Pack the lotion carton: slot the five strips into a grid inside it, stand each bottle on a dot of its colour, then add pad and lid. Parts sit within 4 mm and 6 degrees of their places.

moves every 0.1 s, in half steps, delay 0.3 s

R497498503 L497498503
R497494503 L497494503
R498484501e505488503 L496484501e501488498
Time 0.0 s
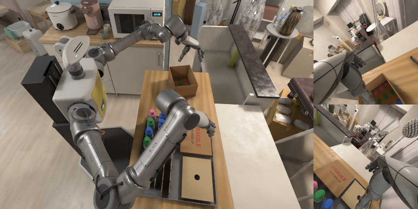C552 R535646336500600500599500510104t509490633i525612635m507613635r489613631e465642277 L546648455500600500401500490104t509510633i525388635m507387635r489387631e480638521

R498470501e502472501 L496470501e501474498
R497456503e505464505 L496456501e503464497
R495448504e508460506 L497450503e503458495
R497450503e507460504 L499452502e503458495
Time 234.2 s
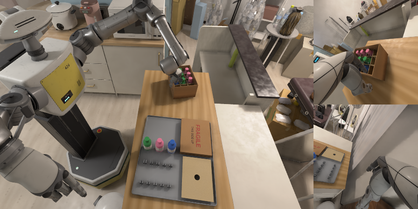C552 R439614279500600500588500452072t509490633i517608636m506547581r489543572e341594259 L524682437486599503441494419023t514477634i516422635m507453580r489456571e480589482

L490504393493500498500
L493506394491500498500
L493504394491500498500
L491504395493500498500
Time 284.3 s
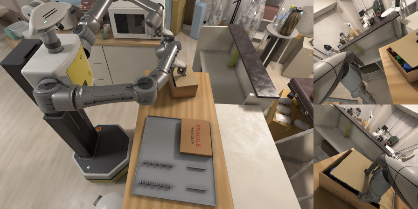C552 R532686464500600500599500515037t513514634i517585635m507548568r489547560e484629375 L517671522500600500404500472073t509510633i516389635m507453580r489457571e423592561

hold
hold
hold
R495496504499502504500
R495494510498502509500
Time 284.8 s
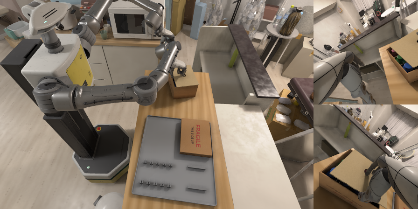C552 R532686463500600500599500515037t513514634i517585635m507548568r489547560e484629374 L517671522500600500404500472073t509510633i516389635m507453580r489457571e423592561

R494494516497502511500
R495496518498504513500
R495504512
R497512503501500502500
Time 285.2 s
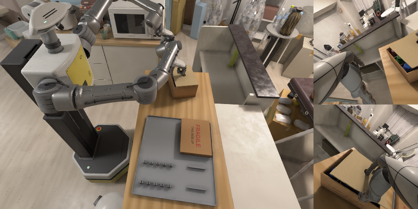C552 R532686465496600499599504514037t513514634i517585635m507548568r489547560e484629376 L517671522500600500404500472073t509510633i516389635m507453580r489457571e423592561

R499512498
R503508497500500500500t501509499i500492499
Rt501503500i500497500
Rt500499500i500501500
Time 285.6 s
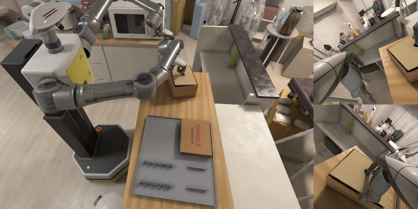C552 R531686468490599498599510512037t513514634i517585635m507548568r489547560e483630381 L517671522500600500404500472073t509510633i516389635m507453580r489457571e423592561

R498498499
Rt500499500i500501500
Rt500499500i500501500
Rt499497500i500503500
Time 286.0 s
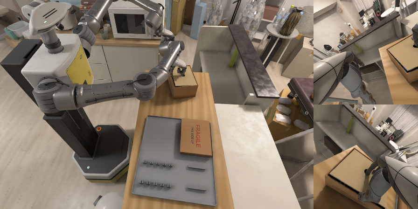C552 R532688468490599498599510512038t512513634i517585635m507548568r489547560e483630382 L517671522500600500404500472073t509510633i516389635m507453580r489457571e423592561

Rt499494500i500508500m500499504r500499503
Rt499495500i500507500m500499507r500499506
Rt500498500m500498508r500499506
Rm500500507r500499506
Rm500500505r500498505
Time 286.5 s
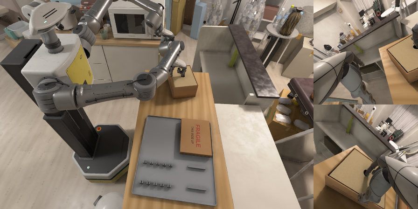C552 R532688468490599498599510512043t512509634i517590635m507548569r489546561e483630382 L517671522500600500404500472073t509510633i516389635m507453580r489457571e423592561

Rr500498504
Rm500500502
Rr500500501
hold
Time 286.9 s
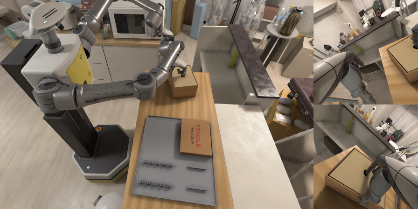C552 R532688468490599498599510512047t511507634i517594635m507547578r489544569e483630382 L517671522500600500404500472073t509510633i516389635m507453580r489457571e423592561

R499488496
R499474496t500498500i500502500
R500460485t499495500i500506500
R500452477t499492500i500509500
R501460475t499490500i500511500
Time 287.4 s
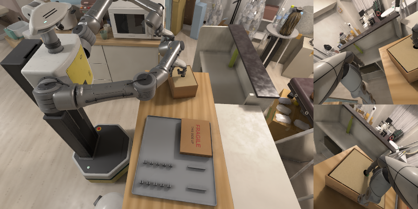C552 R532688468490599498599510512047t511507634i517594635m507547580r489543571e483630382 L517671522500600500404500472073t509510633i516389635m507453580r489457571e423592561

R502474477t498489500i500511500
Rt499490499i500509499
hold
R498498499
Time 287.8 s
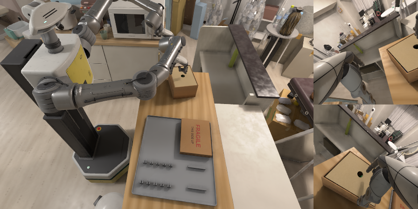C552 R533679464490600498599510512060t510500634i516603636m507547580r489544571e484625378 L517671522500600500404500472073t509510633i516389635m507453580r489457571e423592561

hold
hold
hold
hold
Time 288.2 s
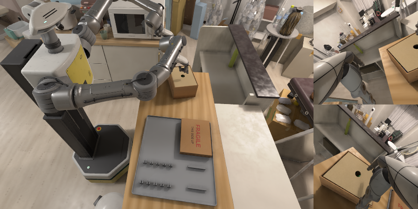C552 R533678463490599498599510512073t509490633i516612634m507547580r489544571e484624377 L517671522500600500404500472073t509510633i516389635m507453580r489457571e423592561

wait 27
R496498495 L498498494
R499498484 L502498485
R501498468502502499500 L506498469498502501500
R504498443504506499500 L516496441496506501500
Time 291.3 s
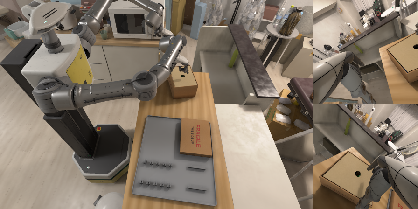C552 R533678463490599498599510512074t509490633i516612634m507547580r489544571e484624377 L517671522500600500404500472073t509510633i516389635m507453580r489457571e423592561

R508498419503506497500e508512427 L524496418496508499500
R512498403504506499500e504516413 L528496402498508499500
R512498397506508498500 L531498398496510499500
R511498395506510498500 L532498395494510500500
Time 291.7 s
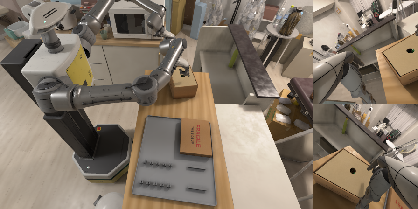C552 R534678454491600500599509510074t509490633i516612634m507547580r489544571e485624369 L520671513500600498403499475073t509510633i516389635m507453580r489457571e428591559

R510498395504508499500 L531498398496510499500e572496446
R510498397503508497500 L531496398495510497500e570496440
R511498395503508497500 L530496396495510497500e568500439
R511498395504508499500 L530498396495510497500e565506438
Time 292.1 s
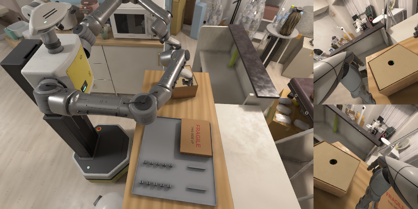C552 R537678432493600505600507504074t509490633i516612634m507547580r489544571e484627348 L527671491499600495402498482073t509510633i516389635m507453580r489457571e443590550

R511498395504508499500 L531498398494508500500e563508436
R511498395504508499500 L531498398494508500500e560510433
R511498395504508499500 L531498398495510497500
R511500395506510498500 L531498398495510497500
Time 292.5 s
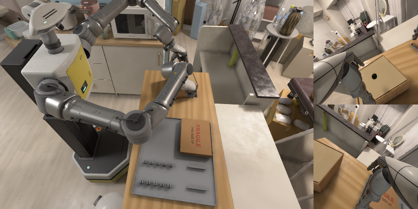C552 R540678409496600508600504498074t509490633i516612634m507547580r489544571e479627328 L534671468500600492401499489073t509510633i516389635m507453580r489457571e457589536

R511498395505510496500 L531498398495510497500
R510498395503508497500 L532498399495510497500
R510498397504508499500 L532498399493510498500
R513500399505510496500 L532504399493510498500
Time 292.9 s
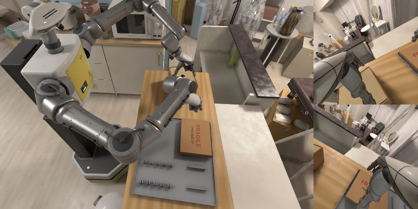C552 R543678386498599512600503491074t509490633i516612634m507547580r489544571e471628310 L542671445499599488400498496073t509510633i516389635m507453580r489457571e469591521

R511506399505510496500 L532514401493510498500e537536419
R509520402503508497500 L529536413495508497500e533538418
R509536408504504499500 L524558424e529550421
R509556423502502499500 L520576438
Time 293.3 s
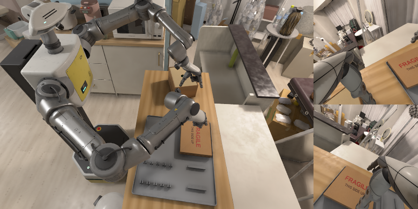C552 R545678363502599516599501485074t509490633i516612634m507547580r489544571e460628296 L549672422498599484400498504073t509510633i516389635m507453580r489457571e478596505

R508572435 L517588449
R507574446 L515588458
R503566453 L512580463
R501548466 L507558475
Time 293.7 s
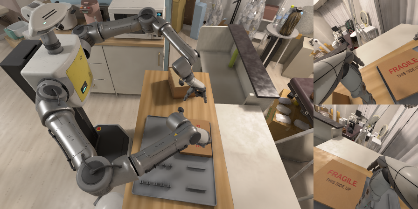C552 R548689344502598518598501482074t509490633i516612634m507547580r489544571e452632288 L554686405497599483400498507073t509510633i516389635m507453580r489457571e484606488

R500528479 L502534487
R498512492 L499514496
L499504502
hold
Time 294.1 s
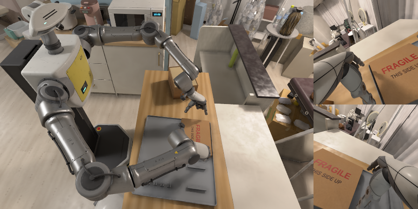C552 R549702334502598518598501482074t509490633i516612634m507547580r489544571e448638285 L557702397498599483400499507073t509510633i516389635m507453580r489457571e487618477

hold
hold
hold
R497496505 L497496503
R498496507 L497496505
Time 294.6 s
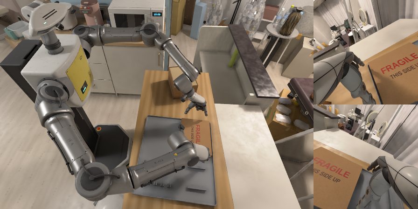C552 R549703333503598517598500482074t509490633i516612634m507547580r489544571e448639285 L557703397498599483400500507073t509510633i516389635m507453580r489457571e487620475

hold
hold
L497498503
hold
hold
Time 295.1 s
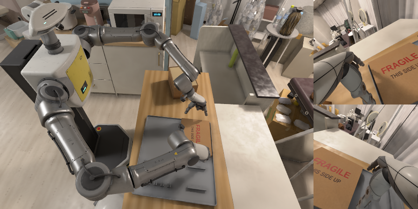C552 R549703334503598517598500482074t509490633i516612634m507547580r489544571e448639285 L557703397498599483400500507073t509510633i516389635m507453580r489457571e487620475

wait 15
R497508505 L496508499
R498520509 L495520495
R498530509499500498500 L495532495499498498500
R498534509 L496536495
R499532511 L496532493
R499524511 L496524493
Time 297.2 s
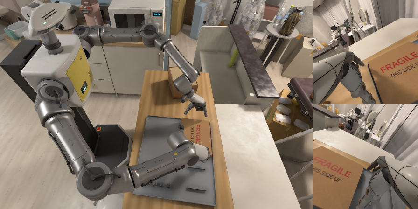C552 R549705335503598517598500482074t509490633i516612634m507547580r489544571e449640286 L557705397498599483400500507073t509510633i516389635m507453580r489457571e487621475

R499512513 L493512491
R498502515 L495502491
hold
R498496507
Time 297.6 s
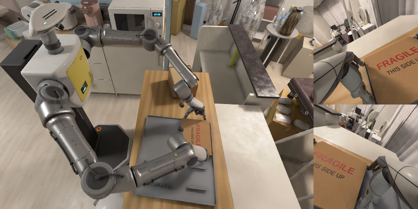C552 R550712336503598517598500482074t509490633i516612634m507547580r489544571e449644287 L556712395499598483400500506073t509510633i516389635m507453580r489457571e487626471

Li501499500
hold
Li501498499
Lt500499500
hold
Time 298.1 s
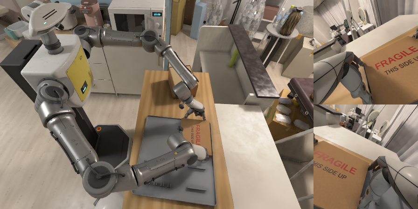C552 R550713338503598517598500482074t509490633i516612634m507547580r489544571e450644288 L556713394499599483400500506074t509511633i516389635m507453580r489457571e487626470

Li501498500
Rt500501500 Lt500499500
Ri501499500
Lt500499500
Ri502499500 Lt500498500i501500500
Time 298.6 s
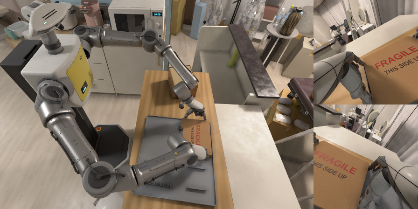C552 R550713338503598517598500482074t509490633i516612634m507547580r489544571e450644288 L556713394499599483400500506074t509510633i516387634m507453580r489457571e487626470

R497494505 L495494497
R497484505 L495484497t501496501i501501500
R498468507t500501500 L496468499
R498444507i501498501 L496444499
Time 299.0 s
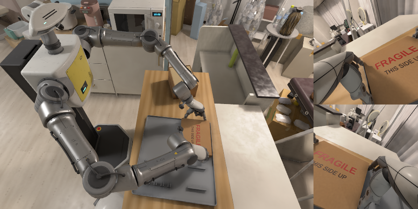C552 R550713338503598517598500482073t509490633i516612634m507547580r489544571e450644288 L556713394499599483400500506074t509510632i516387634m507453580r489457571e487626470

R496424507t500502500i501496502 L496424499
R498412507t500503500i501494502 L496412499i500502501
R496408509t501504501i502493502 L496410501i500503501
R497410520i502493502 L495412512i500505502
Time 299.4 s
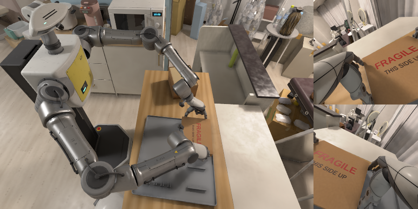C552 R550707338504598517598500482073t509490633i516612634m507547580r489544571e450641287 L556707394500599483400501506073t509509633i517387634m507453580r489457571e487622472

R498418536501498502500i502495501 L494418529i501506502
R499436561501496502500i501496501 L490438553498496501500i501506502
R501456583500492500500i501496501 L486458575501492502500
R502478595500490500500i501496501 L485478587501492502500
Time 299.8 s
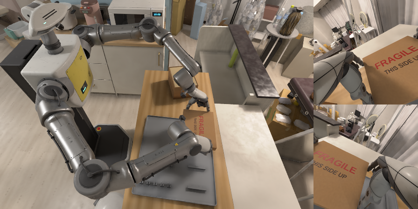C552 R550689339504598517598499482069t509492633i517607635m507547580r489544571e450632286 L556689395500599483400501506072t509509633i516389634m507453580r489457571e486611476

R503490599500492500500i501495501 L485490592498492501500
R501496599500492500500 L485496592499492502500
R499496600502492499500 L485498592501492502500
R499496598502492499500i501496501 L485498592501492502500i502502500e478488562
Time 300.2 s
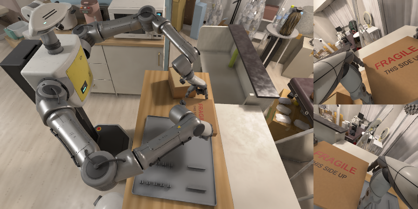C552 R550680351503599517599500486069t509492633i516606636m507547580r489544571e456629292 L555680407500599483400501503070t509509633i516392635m507453580r489457571e483603490

R499496600500492500500i502496501 L483496592500492500500
R499496600500492500500 L483496592500492500500
R499496600499492498500 L485498592501492502500
R499496600499492498500e539516572 L486498589501494502500i502503501
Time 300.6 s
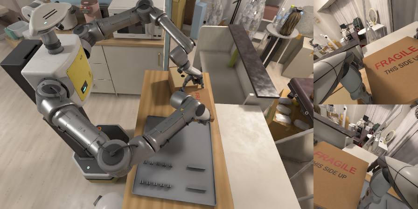C552 R551679374501598518600500492067t509492633i516604636m507547580r489544571e465630302 L552680430501598482400500496070t509509633i516393636m507453580r489457571e479600506

R499496600500492500500e535516573 L484498590500494500500i502504501
R499498598502492499500i501496501e534506576 L484498590500492500500i502505502
R499496598502492499500e530504577 L484498590501492502500i502506502
R499496598500492500500e527504580 L484498590501492502500i502506502
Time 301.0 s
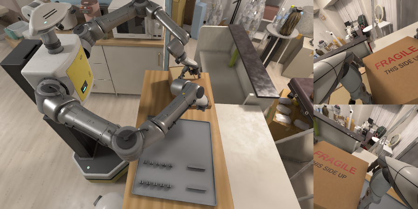C552 R552679394501599517600500498067t509492633i517603636m507547580r489544571e474631315 L550679451502598483400500490070t509509633i516393635m507453580r489457571e472598521

R499496600500492500500 L486496589500492500500i502506501
R499498598501492498500 L485500587500494500500
R498500594501492498500 L484500584500494500500i502503501
R498500586i502499500 L488500576500496500500
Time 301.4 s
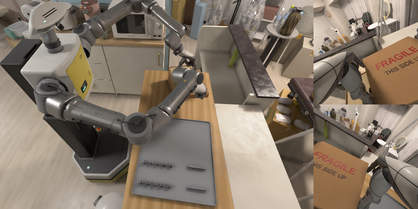C552 R553679415499599517600501504066t509492633i516601637m507547580r489544571e480632331 L547679471503599483401500484067t509508633i517396636m507453580r489457571e463597534

R494502574 L492502565
R493502556i502500500 L495504547
R494502537 L496502528i502502500
R495500518 L496498509
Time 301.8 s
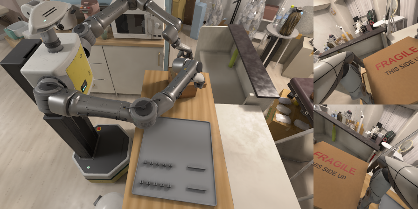C552 R554680434498599517600500509066t509492633i516601637m507547580r489544571e484631348 L545680491504598483402500480067t509508633i517396636m507453580r489457571e454598544

Rt500502500 Li502501500
L496496493
hold
Li502502501
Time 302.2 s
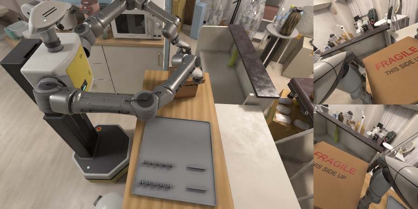C552 R554681443498599517600500508066t509492633i517601636m507547580r489544571e485631355 L545681499504598483402500479067t509507633i517396636m507453580r489457571e450600548

Li502503501
hold
hold
hold
Ri502499501
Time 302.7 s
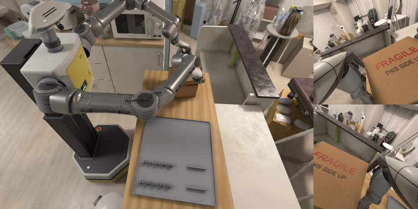C552 R553681443499599517600500509066t509493633i517602636m507547580r489544571e485631355 L545681499504598483402500479066t509507633i517396636m507453580r489457571e450600548

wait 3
Ri501500500
Ri501501500
Ri501502499
hold
Ri501503499
hold
Ri501502500
